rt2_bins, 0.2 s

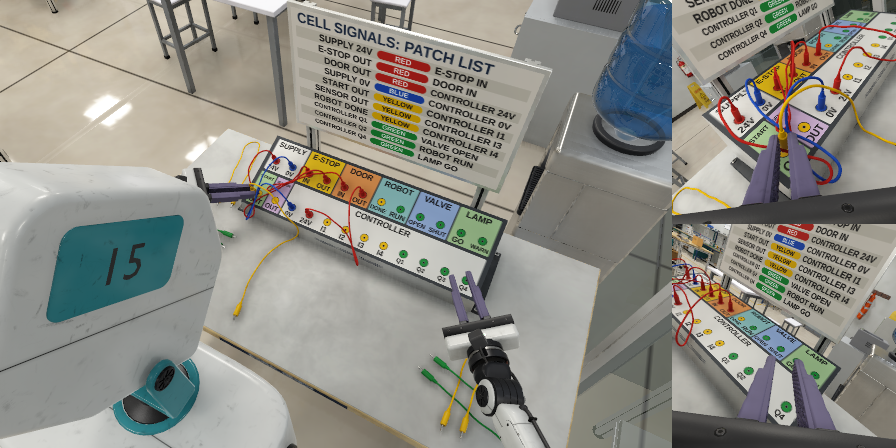R 571 -282 172, 85 49 -17, 52 -80 29, 23. L 622 308 98, 75 -57 -35, -66 -71 -26, 11. Base. Camera 15 -272 981, 55 29 -79, 47 -88 0

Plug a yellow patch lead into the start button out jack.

0 128 128 128 128 128 128 209 130 129 129 128 128 128 255 128 128 128
